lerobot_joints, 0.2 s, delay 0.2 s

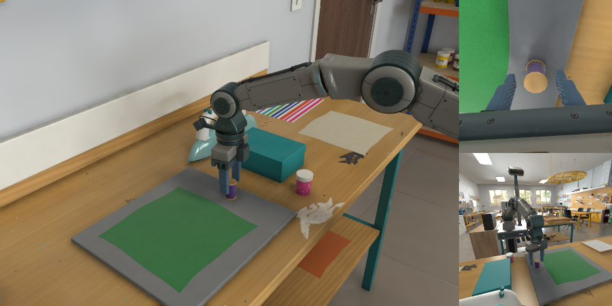R joints -14 65 -5 48 5 68 -2, 738 151 56, -1 0 -100, 21 -98 0, 56. Torso joints 551. Camera 174 872 659, 54 -68 -49, -79 -62 0
{"j1.pos": -14.4, "j2.pos": 64.6, "j3.pos": -4.9, "j4.pos": 48.3, "j5.pos": 4.8, "j6.pos": 67.8, "j7.pos": -1.8, "grip.pos": 51, "t1.pos": 550.7}

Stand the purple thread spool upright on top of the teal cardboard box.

{"j1.pos": -14.3, "j2.pos": 65.8, "j3.pos": -4.7, "j4.pos": 49.1, "j5.pos": 4.9, "j6.pos": 65.5, "j7.pos": -1.9, "grip.pos": 51, "t1.pos": 550.8}
